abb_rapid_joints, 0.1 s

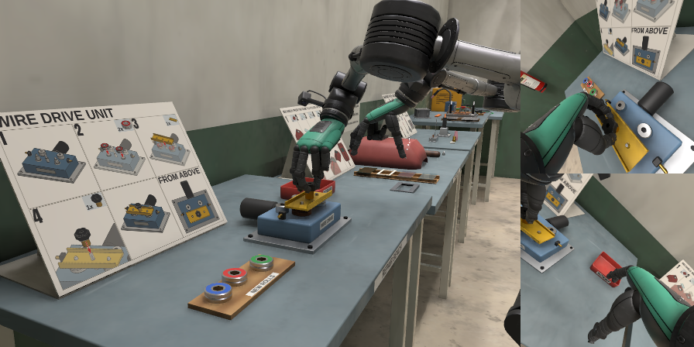R joints 92 45 -76 120 -122 82 -119, 493 -65 138, 0 0 -100, 98 22 0, 96, tips 15 -12 123, 24 105 124, 6 106 125, -10 40 67, -21 39 60. L joints 118 35 -113 97 81 -105 140, 524 213 103, 1 0 -100, -11 -99 0, 23, tips 13 -27 124, 24 -65 125, 6 -66 125, -10 -43 56, -22 -42 51. Torso joints 228. Base. Camera 57 1016 319, 58 -79 -20, -80 -59 0
T_ROB_R: MoveAbsJ [91.6,44.7,-76.4,119.7,-122.1,81.8,-118.8], vmax, fine, tool0;
T_ROB_R: g_MoveTo 96.0;
T_ROB_R: Set_thumb [15.0,-12.3,123.0];
T_ROB_R: Set_index [23.8,105.4,124.3];
T_ROB_R: Set_middle [5.9,106.2,125.3];
T_ROB_R: Set_ring [-9.6,40.3,66.5];
T_ROB_R: Set_little [-21.3,39.0,59.8];
T_ROB_L: MoveAbsJ [117.5,34.8,-113.4,96.7,81.1,-105.1,140.3], vmax, fine, tool0;
T_ROB_L: g_MoveTo 23.3;
T_ROB_L: Set_thumb [13.1,-27.1,123.9];
T_ROB_L: Set_index [24.2,-65.3,125.0];
T_ROB_L: Set_middle [6.0,-65.6,124.7];
T_ROB_L: Set_ring [-10.1,-43.0,55.9];
T_ROB_L: Set_little [-22.0,-41.9,51.1];
Set_torso [227.8];
Set_base [0.0,0.0,0.0];

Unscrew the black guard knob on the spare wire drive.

T_ROB_R: MoveAbsJ [91.1,44.5,-76.8,119.4,-122.6,81.4,-118.8], vmax, fine, tool0;
T_ROB_R: Set_thumb [14.9,-11.9,123.1];
T_ROB_R: Set_index [23.1,105.6,124.2];
T_ROB_R: Set_ring [-9.9,39.6,66.4];
T_ROB_R: Set_little [-20.8,38.7,60.4];
T_ROB_L: MoveAbsJ [117.7,30.0,-116.5,88.7,89.5,-107.0,149.4], vmax, fine, tool0;
T_ROB_L: g_MoveTo 8.0;
T_ROB_L: Set_thumb [18.1,-52.1,115.3];
T_ROB_L: Set_index [21.6,-53.3,121.0];
T_ROB_L: Set_middle [6.0,-55.6,120.6];
T_ROB_L: Set_ring [-10.0,-42.7,55.9];
T_ROB_L: Set_little [-21.4,-41.2,51.3];
Set_torso [231.2];
Set_base [0.0,0.1,0.0];
